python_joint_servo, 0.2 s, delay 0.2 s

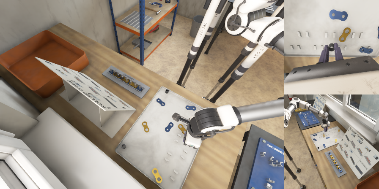R joints -61 97 106 111 90 72 26, 699 59 862, 1 0 -100, -96 -26 -1, 18. Torso joints 681. Base. Camera 928 -23 1473, -42 -30 -86, -58 81 0
arm.servo_j([-1.059, 1.685, 1.852, 1.933, 1.566, 1.263, 0.446])
arm.gripper.move(0.018)
torso.move(0.681)
base.move(0.000, 0.000, 0.000)

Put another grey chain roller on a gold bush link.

arm.servo_j([-0.934, 1.700, 1.806, 2.033, 1.551, 1.272, 0.276])
arm.gripper.move(0.000)
